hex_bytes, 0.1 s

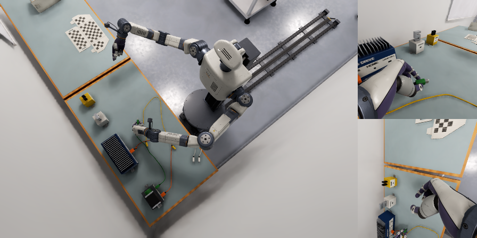R -378 1242 730, -12 27 -95, -46 84 30, 13, tips 15 27 124, 15 67 126, 6 43 74, -10 40 66, -21 39 59. L -222 1395 314, -16 77 62, 98 5 18, 2, tips 15 -35 124, 16 -60 126, 7 -44 66, -10 -41 58, -22 -41 53. Base. Camera 1450, 5 97 24, 100 -5 0

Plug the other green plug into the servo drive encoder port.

800800800800800800DC88008008008008008008008008008008008008008008007E78047AE8077F3718FFF800800800800800800800800800800800800800800800800800800
